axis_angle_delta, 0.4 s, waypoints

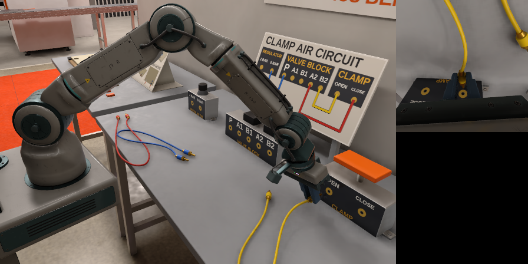R 562 -455 54, 35 -17 -92, 12 98 -14, 15. Base. Camera -94 -787 599, 56 69 -46, 78 -63 -1

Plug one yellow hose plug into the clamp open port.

position: 0.1 -0.1 -0.1; rotation: -0.18 -0.17 -0.97 0.9; gripper: 0.0
base: 0.0 0.0 0.0
